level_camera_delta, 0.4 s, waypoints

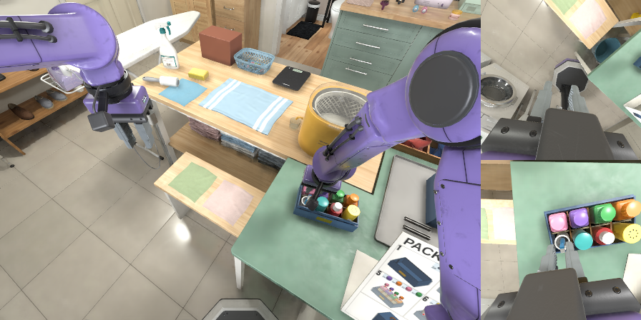R 230 599 349, 8 97 23, 94 0 -33, 18. L -220 347 326, 0 100 0, 100 0 0, 31. Base. Head 0 52. Camera 740, 0 79 62, 100 0 0

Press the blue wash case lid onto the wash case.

R500484500500500500500 L500500500 B500500500 E500500
